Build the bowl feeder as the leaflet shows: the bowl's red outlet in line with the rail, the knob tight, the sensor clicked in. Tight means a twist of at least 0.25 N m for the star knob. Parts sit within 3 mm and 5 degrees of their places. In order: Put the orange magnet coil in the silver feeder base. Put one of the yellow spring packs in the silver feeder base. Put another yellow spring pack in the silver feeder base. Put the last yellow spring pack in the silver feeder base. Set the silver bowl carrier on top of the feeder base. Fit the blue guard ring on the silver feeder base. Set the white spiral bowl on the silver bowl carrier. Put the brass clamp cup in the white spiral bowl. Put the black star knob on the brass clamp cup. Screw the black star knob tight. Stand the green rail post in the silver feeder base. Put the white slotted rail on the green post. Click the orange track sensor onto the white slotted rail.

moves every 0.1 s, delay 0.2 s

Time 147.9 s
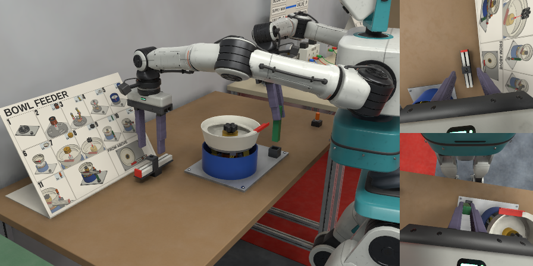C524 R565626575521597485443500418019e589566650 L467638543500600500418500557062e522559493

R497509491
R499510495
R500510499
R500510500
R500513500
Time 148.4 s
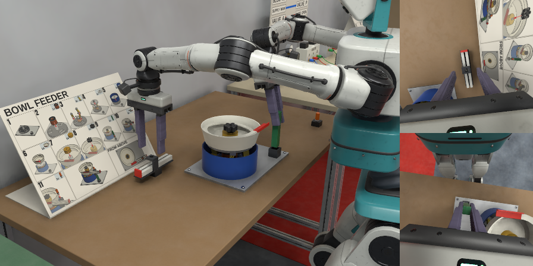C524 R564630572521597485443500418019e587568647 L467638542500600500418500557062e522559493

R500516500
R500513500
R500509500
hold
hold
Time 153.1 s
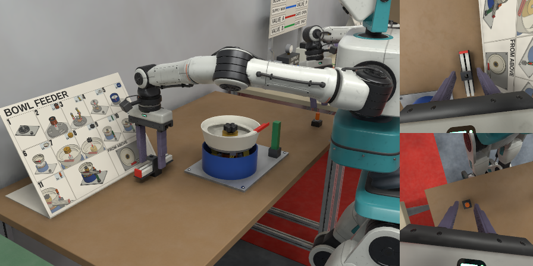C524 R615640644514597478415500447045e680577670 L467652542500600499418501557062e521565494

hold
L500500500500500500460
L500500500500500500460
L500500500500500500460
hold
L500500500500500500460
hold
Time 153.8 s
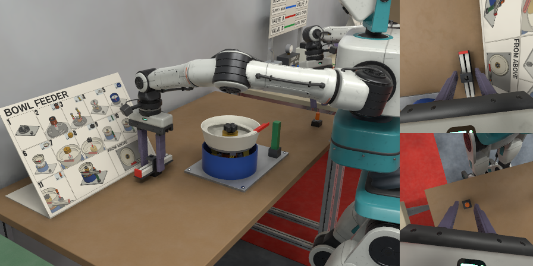C524 R615640644514597478415500447045e680577670 L467653542500600499418500557040e521566494

L500498500
L500490500
L500480500
L500476500
L500478500
L500487500
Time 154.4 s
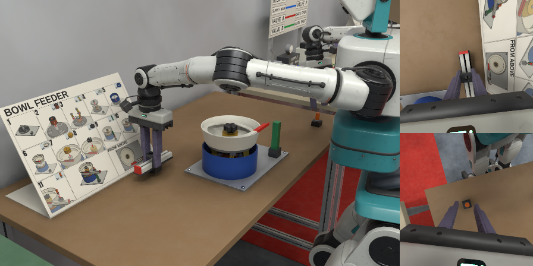C524 R615640644514597478415500447045e680577670 L467649542500600499418500557028e521564494

L500495500
hold
hold
L503491502500503500500
L507482503500508500500
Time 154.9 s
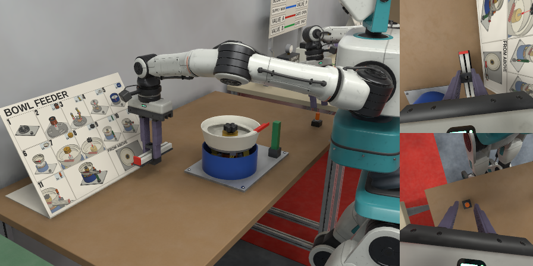C524 R615640644514597478415500447045e680577670 L467643542500600499418500557028e522562493

L513470505500513500500
L517460507501517500500
L519453508501520500500
L521452508500521499500e509474497
L524453509499524499500
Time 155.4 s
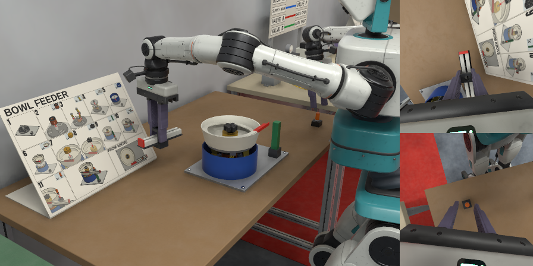C524 R615640644514597478415500447045e680577670 L473628545499600500433499574028e524555490

L526456510499527500500
L528464511500529500500
L530474512500531499500
L531484513500532499500
L531492513500532499500
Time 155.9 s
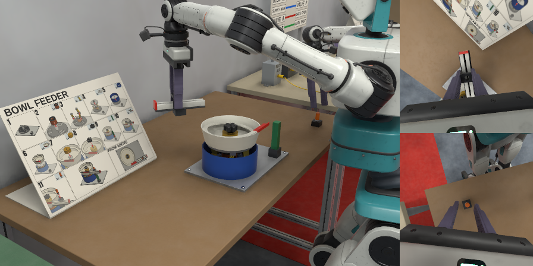C524 R615640644514597478415500447045e680577670 L487606551499600500477500597028e528542488

L531497512500532499500
L530499512500532499500
L530499512501532499500
L531500513501532499500e502497502
L531500513500532499500
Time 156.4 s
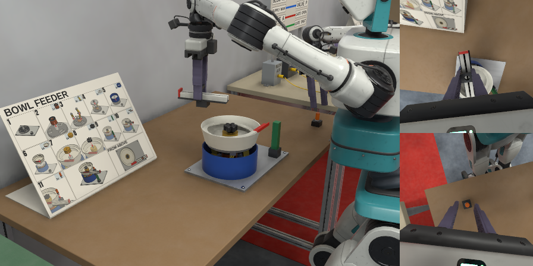C524 R615640644514597478415500447045e680577670 L504602557500600500538501593028e530540487

L531500512500532500500
L531499512500532500500
L531500512500531499500
L531501513500531499500
L531502512500532499500
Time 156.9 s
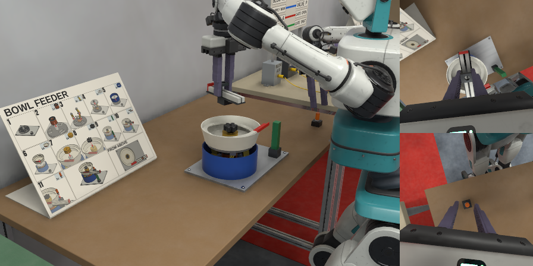C524 R615640644514597478415500447045e680577670 L521602564499600500585500553028e530539489

L531505512500532500500
L531508512500532500500
L531512513500532499500e499503515
L530515513500532499500
L530517512500531500500
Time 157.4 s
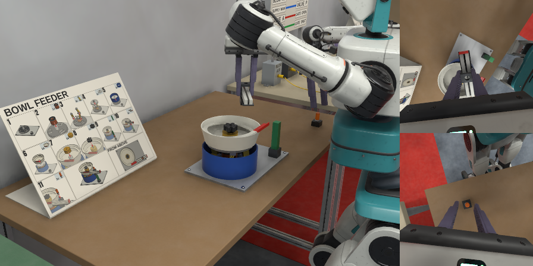C524 R615640644514597478415500447045e680577670 L538606571500600500600500495028e529541496

L528518511500528500500
L521514508500522499500
L514509505500515499500
R500500500 L507504503500507500500
L502501501
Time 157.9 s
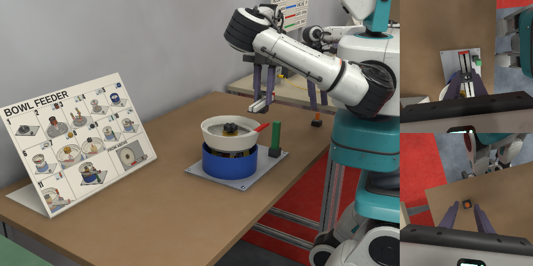C524 R615640644514597478415500447045e680577670 L552614577500600499585500447028e529545505

hold
hold
hold
hold
L508502498501500500500
L517505495
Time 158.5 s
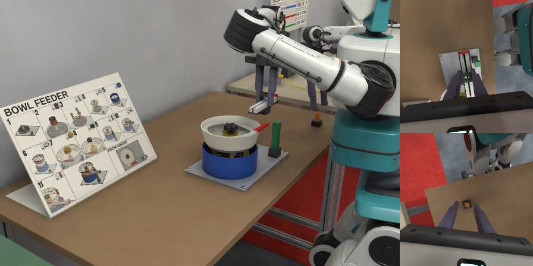C524 R615640644514597478415500447045e680577670 L553615577500600499583500444028e529546507

L522507494
L523508495
L516509497501501499500
L508509498
L503509499
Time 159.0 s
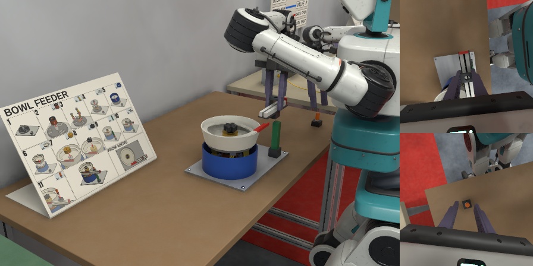C524 R615640644514597478415500447045e680577670 L562618575500600500583501444028e529545507

L501509500
L500509500
L500509500
L500508500
L500507500e501499501
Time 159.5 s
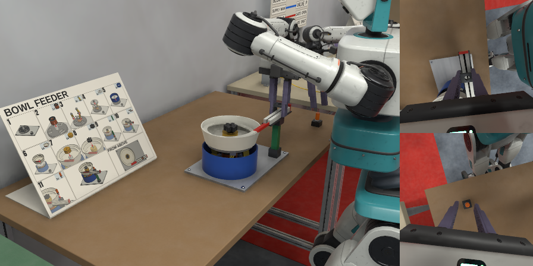C524 R615640644514597478415500447045e680577670 L564623575501600501582500443028e528548508

L500504500
hold
hold
L500502500500500500518
hold
hold
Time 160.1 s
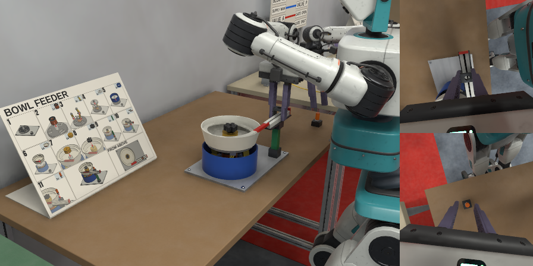C524 R615640644514597478415500447045e680577670 L564626575500600501582500443028e528548508

hold
L500498500
L500490500
L499481499500500500504
L498470497
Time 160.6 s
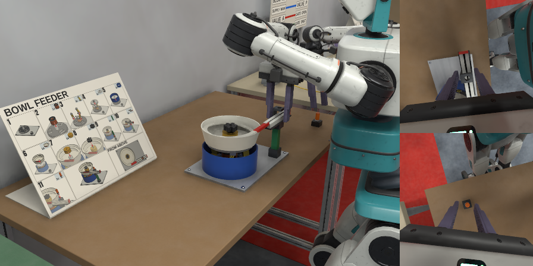C524 R615640644514597478415500447045e680577670 L564626575500600501582500443046e528548509

L496465491
L488475475
L481490459
L477498452
L476501450e498509444
